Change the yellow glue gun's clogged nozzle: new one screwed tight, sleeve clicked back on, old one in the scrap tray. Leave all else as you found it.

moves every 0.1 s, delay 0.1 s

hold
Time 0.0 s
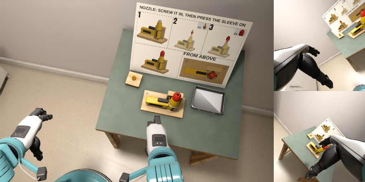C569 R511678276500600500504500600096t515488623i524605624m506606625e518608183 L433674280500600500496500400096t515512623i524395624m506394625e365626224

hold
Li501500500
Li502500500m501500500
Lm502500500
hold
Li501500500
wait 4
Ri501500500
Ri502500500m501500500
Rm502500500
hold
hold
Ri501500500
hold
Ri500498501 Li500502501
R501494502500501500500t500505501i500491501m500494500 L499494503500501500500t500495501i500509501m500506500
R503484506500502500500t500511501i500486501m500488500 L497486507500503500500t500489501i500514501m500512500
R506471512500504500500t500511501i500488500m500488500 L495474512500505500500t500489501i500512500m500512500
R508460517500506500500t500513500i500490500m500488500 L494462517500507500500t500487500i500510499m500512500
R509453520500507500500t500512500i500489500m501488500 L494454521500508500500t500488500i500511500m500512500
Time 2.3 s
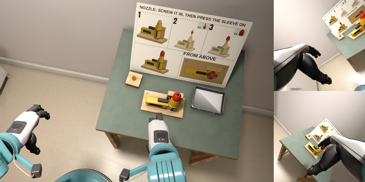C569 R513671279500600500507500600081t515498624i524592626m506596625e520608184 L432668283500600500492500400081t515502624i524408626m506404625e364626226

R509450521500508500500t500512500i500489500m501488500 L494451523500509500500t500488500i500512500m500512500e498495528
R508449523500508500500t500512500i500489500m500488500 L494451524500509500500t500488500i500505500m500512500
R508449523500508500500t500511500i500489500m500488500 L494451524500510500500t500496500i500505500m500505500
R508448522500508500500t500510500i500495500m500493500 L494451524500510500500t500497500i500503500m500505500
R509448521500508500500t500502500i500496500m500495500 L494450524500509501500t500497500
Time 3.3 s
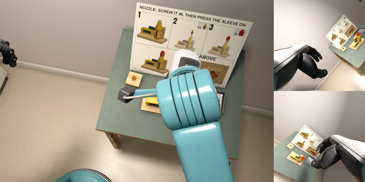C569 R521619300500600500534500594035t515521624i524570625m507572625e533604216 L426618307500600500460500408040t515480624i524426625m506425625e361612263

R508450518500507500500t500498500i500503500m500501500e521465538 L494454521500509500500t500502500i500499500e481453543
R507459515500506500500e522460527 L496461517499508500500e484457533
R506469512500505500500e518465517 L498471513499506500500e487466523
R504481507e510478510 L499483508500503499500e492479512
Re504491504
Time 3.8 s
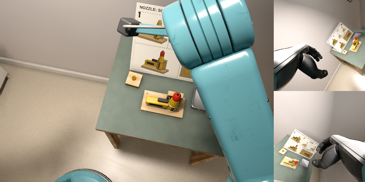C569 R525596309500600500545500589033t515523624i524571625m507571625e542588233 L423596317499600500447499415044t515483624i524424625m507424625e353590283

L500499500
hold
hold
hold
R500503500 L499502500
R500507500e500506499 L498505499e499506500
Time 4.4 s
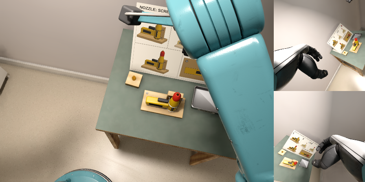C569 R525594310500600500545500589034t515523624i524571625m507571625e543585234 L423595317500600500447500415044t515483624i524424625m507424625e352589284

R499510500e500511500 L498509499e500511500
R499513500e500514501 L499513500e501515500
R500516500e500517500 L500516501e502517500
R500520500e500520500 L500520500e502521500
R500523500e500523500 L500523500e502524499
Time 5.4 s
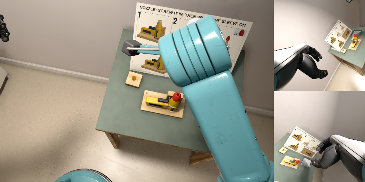C569 R525614310500600500545500589034t515523624i524571625m507571625e543606233 L422614317500600500447500415044t515483624i524424625m507424625e352610283

R500521500e500522501 L500521500e501522501
R500522500e500522500 L500522500e501522501
R500523500e500522500 L500523500e501523500
R501521500e500521500 L500522500e501523501
R501522500e500522500 L500522500e501523501
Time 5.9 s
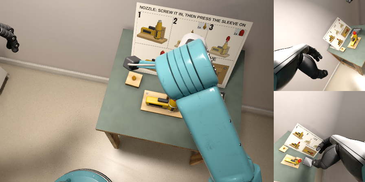C569 R525626310500600500545500589034t515523624i524571625m507571625e543617233 L422626317500600500447500415044t515483624i524424625m507424625e353622283

R500522500e500522501 L500521500e502522501
R500521500e500521501 L500521500e502522501
R500520500e501520501 L500521500e501521502
R500522500e501522501 L500523500e501523502
R500524501e500524501 L500524501e501525501
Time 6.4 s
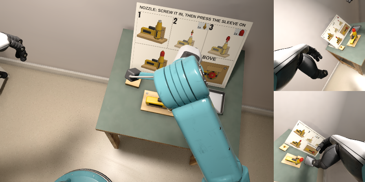C569 R525636310500600500545500589034t515523624i524571625m507571625e543626233 L422636317500600500447500415044t515483624i524424625m507424625e353631284

R500523501e500523501 L500523501e502524501
R500521500e500521501 L500521500e501522502
R500521499e501521501 L500521499e501522502
R500522500e501522501 L500522500e501523502
R500522500e501522502 L500522500e502523503
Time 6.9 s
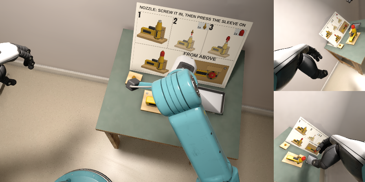C569 R525647310500600500545500589034t515523624i524571625m507571625e543638234 L422647317500600500447500415044t515483624i524424625m507424625e353644285

R500523500e501523502 L500522500e502524503
R500525500e500524501 L500524500499500500500e502525502
R500523500e500523501 L500523500e502524502
R500521500e501521501 L500522500e502523503
R500522500e501522501 L500522500e501524503
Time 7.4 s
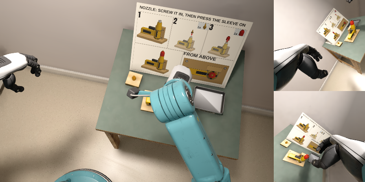C569 R525659310500600500545500589034t515523624i524571625m507571625e544650234 L422659317500600499447499415044t515483624i524424625m507424625e354657286

R500523500e501523502 L500522500e502524503
R500522500e501523502 L500522501e502524503
R500521500e501522502 L500522501e502524504
R500522500e501522502 L500522500e502524504
R500523500e501523502 L500522500e502525503
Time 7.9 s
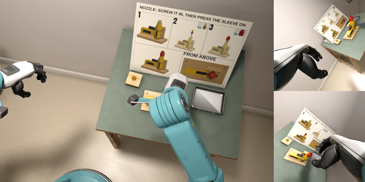C569 R525672310500600500545500589034t515523624i524571625m507571625e544664235 L422672318500600499447499415044t515483624i524424625m507424625e355672288

R500522500e500523502 L500522500e503525503
R500521500e501522502 L500521500e503524504
R500519500e501521503 L500519499e503523505
R500515500e502519504 L500515499e505521507
R500511500e501514504 L500511500e504516505
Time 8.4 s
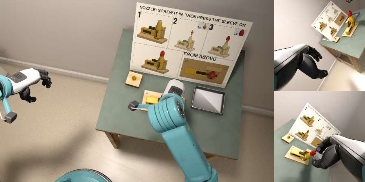C569 R525682310500600500545500589034t515523624i524571625m507571625e545673235 L422682317500600499447500415044t515483624i524424625m507424625e356682290

R500508500e501509502 L500508500e503510502
R500504499e500504500 Le501505500
L500502499501500500500
hold
hold
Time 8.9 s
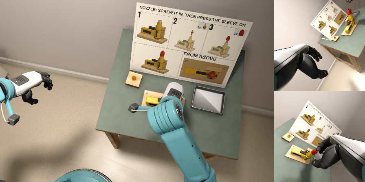C569 R525685309500600500545500589034t515522624i524571625m507571625e545678236 L422685317500600500447500415044t515483624i524424625m507424625e357687291

B501499499
B504491491
B509478477
B514464463
B518453452
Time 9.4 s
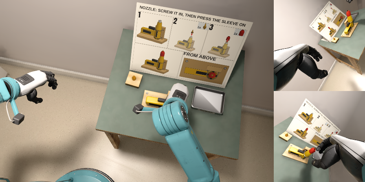C569 R531684308501600500548500588034t515522624i524571625m507571625e550678234 L429685319501600500444501417044t515483624i524424625m507424625e364687294

B520448447
B521447446
B519452450
B516461459
B511473472
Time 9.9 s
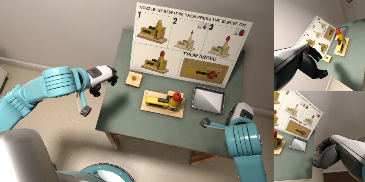C569 R580685291500600500565500576034t515522624i524571625m507571625e584678213 L482685323500600500428500430044t515483624i524424625m507424625e415687313

B505488487
hold
hold
hold
hold
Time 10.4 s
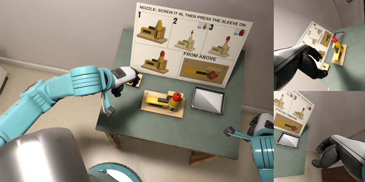C569 R587685287500600500568500574034t515522624i524571625m507571625e587678211 L490685322500600500426500433044t515483624i524424625m507424625e420687314

hold
hold
L508500500500501500500e502494504
L520500500500502500500e505486508
L532501500500504500500e510477513
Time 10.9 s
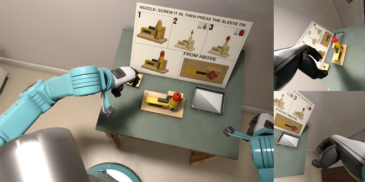C569 R587685287500600500568500574034t515522624i524571625m507571625e587678211 L493685322500600500425500433044t515483624i524424625m507424625e422684316

L541502500500505500500e514470515
L547503501500505500500e518465514
L550502501500505499500e522464509
L551502500500506499500e528471501
L551502499500506499500e531472497
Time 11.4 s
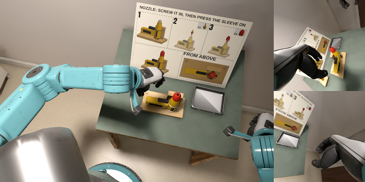C569 R587685287500600500568500573034t515522624i524571625m507571625e587678211 L512686323499600501421500439044t515483624i524424625m507424625e429670321

L548505500500506499500e530473495
L542509501500505499500e525476494
L529522500e515485496
L516533500500502499500e505494499
L506536500e498500501
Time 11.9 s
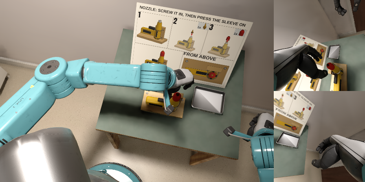C569 R587685287500600500568500573034t515522624i524571625m507571625e587678211 L535691323499600500416499446044t515483624i524424625m507423625e443658319

L501531500e496503501
L499525500e496504501
L499519500
L500511501
hold
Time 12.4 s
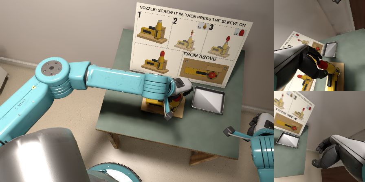C569 R587685287500600500568500573034t515522624i524571625m507571625e587678211 L536706323500600500415500447044t515483624i524424625m507423625e442659319

L500501500
hold
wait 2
Lt500495500i500505500m500505500
hold
Lt500495500i500505500m500505500
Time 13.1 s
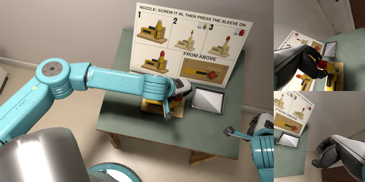C569 R587685287500600500568500573034t515522624i524571625m507571625e587678211 L536707323500600500415500447043t515482624i524425625m507424625e442660319

Lt500496500i500505500m500505500
Lt500496500i500505500m500505500
Lt500496500i500505500m500505500
Lt500496500i500505500m500505500
Lt500496500i500505500m500505500
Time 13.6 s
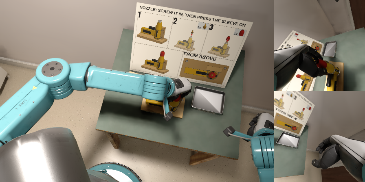C569 R587685287500600500568500573034t515522624i524571625m507571625e587678211 L536707323500600500415500447027t515475624i524433625m507433625e442660319

Lt500496500i501500500m500505500
Lt500499500i500501500m500501500
Lt500492498i499505499m499503498
Lt501487496i498508498m499506497
Lt501487496
Lt501487496i499509497m500508497
L499498500t501487497
L500495500t501486497
L500491500t501485496
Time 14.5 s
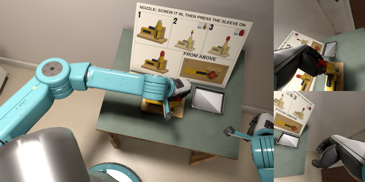C569 R587685287500600500568500573034t515522624i524571625m507571625e587678211 L536707323500600500415500447020t515472624i524436625m507437625e442659319

L500488500t501483495i498510497m499508497e500489502
L499484500e500481504
L499476501e500477505
L500471501m500508497e499476504
L500472500e501476502
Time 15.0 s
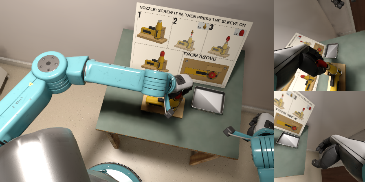C569 R587685287500600500568500574034t515522624i524571625m507571625e587678211 L536698323500600500415500447019t515472624i524437625m506437625e442653320

L500480499e500480501
L500490499e499489501
hold
hold
hold
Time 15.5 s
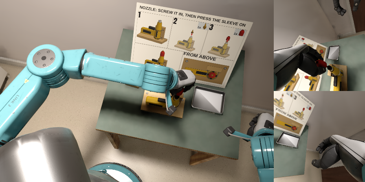C569 R587685287500600500568500574034t515522624i524571625m507571625e587678211 L536691323500600500415500447020t515472624i524437625m506437625e442645321

hold
hold
R492500506500505500500e505491507 L490501499
R484500512500511500500e509485517 L480503497500501500500
R481499514500514500500e507488526 L475504498500502500500
R481500513500513500500e504491529 L476504498499502500500
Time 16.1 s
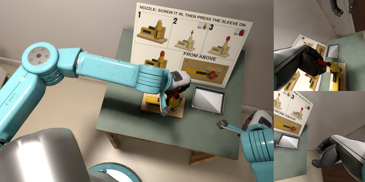C569 R583685290500600500575500566034t515522624i524571625m507571625e589675214 L530692322500600501415500448019t515472624i524437625m506437625e439645323

R481500513500512500500e507480526 L477504498500502500500
R481499513500512500500e511466523 L477504497500502500500
R481499512500513501500e511459523 L477504497
R482501512500513501500e508458524 L478504498499502501500t503482494
R483502512500513501500e504459526 L479503498
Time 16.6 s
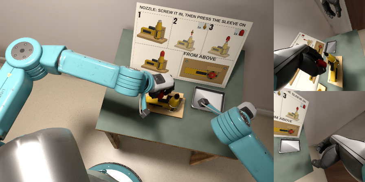C569 R572685297500600500589500546034t515522624i524571625m507571625e593658231 L517694321500600500413500451019t515471624i524437625m506437625e425647328

R483501512500513500500e500461528 L479502498500502500500
R482500511500513500500e496465530 L478503497500502500500
R475501517500517500500e488462542 L470504497500502500500
R466503525500524501500e475458558 L457506495500503500500
R459502530500530500500e463460566 L446507494500504500500
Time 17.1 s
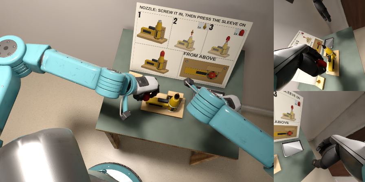C569 R562686304499600500598501522034t515522624i524571625m507571625e591643245 L505695319500600501411501454019t516471624i524436625m506437625e415648330

R457501530500532499500e454467563 L441508493499504501500t501481494i498511497m500509497
R458502529500531499500e450478556 L444508493499504501500
R459504529501530500500e447482548 L448506493500504501500
R465513525500527500500e453491537 L456506494500504501500
R475522518501523500500e461496527 L467503497
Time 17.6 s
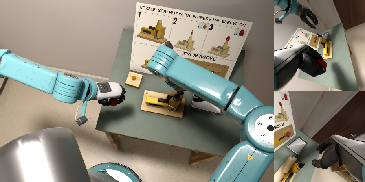C569 R541688319500600500595500468034t515522624i524571625m507571625e568627275 L477699315500600501408501460019t515471624i524436626m506437625e387650328

R486533509501517500500e472501518 L481503498499502500500
R495534505501511501500e481500511 L493501499
R499529501500507501500e488502507
R500521500500505500500e493503504 L500500500500500501500
R500513499e498503501
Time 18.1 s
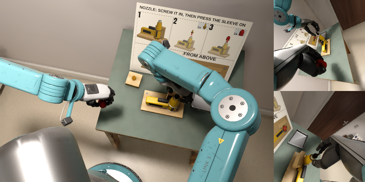C569 R535703323500600500583500445034t515522624i524571625m507571625e553627284 L470700315500600500407500463019t515471624i524436626m506437625e376649324

R500506499500501500500e500502500
hold
hold
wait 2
R501500501t500503500i500498500m500498500
Rt500504500i500496500m500496500
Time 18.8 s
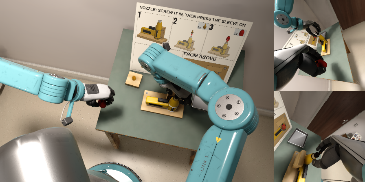C569 R536705323500600500583500444033t515523624i524571625m507571625e552628285 L470700315500600500407500463019t515471624i524436626m506437625e376649324

R501500500t500504500
Rt500504500i500496500m500496500
Rt500503500i500496500m500496500
Rt500503500i500496500m500496500
Rt500503500i500496500m500496500
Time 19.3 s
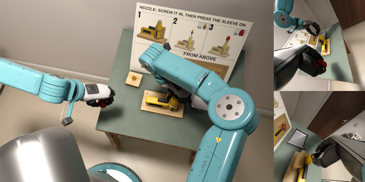C569 R536705323500600500583500444021t515528624i524565625m506564625e552628285 L470700315500600500407500463019t515471624i524436626m506437625e376649324

R500499500500497500500t500503500i500496500m500496500
R500499500500488500500t500503500i500496500m500496500
R500499500500478500500t500503500i500496500m500496500
R500500500500474500500t500504500i500495500m500501500
R501500500500475500500t499499500i500499500m499500500
